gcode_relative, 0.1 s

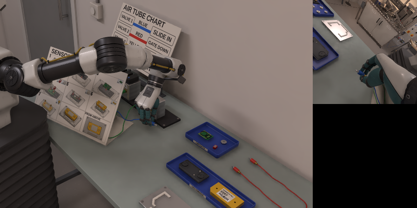R 334 -502 987, 3 -4 -100, -100 0 -3, 7, tips 15 34 124, 23 57 125, 6 55 125, -10 43 56, -22 42 51. Base. Camera -682 -1185 1858, 70 46 -54, 56 -83 4

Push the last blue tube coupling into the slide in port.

G91 G1 X0.0 Y0.0 Z0.0 A0.0 B0.0 C0.0 S0.0
M100 (base) 0.1 0.1 0.1
